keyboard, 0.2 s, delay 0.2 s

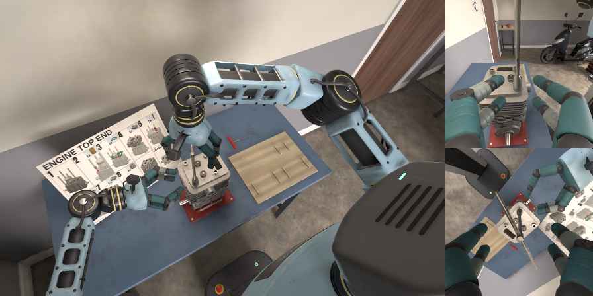R -45 487 295, 0 100 0, -96 0 29, 89, tips 19 -52 131, 19 53 131, -19 53 131, -19 -54 131. L -102 620 268, 88 26 40, 41 0 -91, 40, tips 19 28 131, 19 -28 131, -19 -28 131, -19 28 131. Base. Camera 923, 5 84 54, 100 -6 0

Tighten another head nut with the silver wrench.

R> f1 x34 thumb 0 3 0 index 0 -3 0 middle 0 -3 0 ring 0 3 0
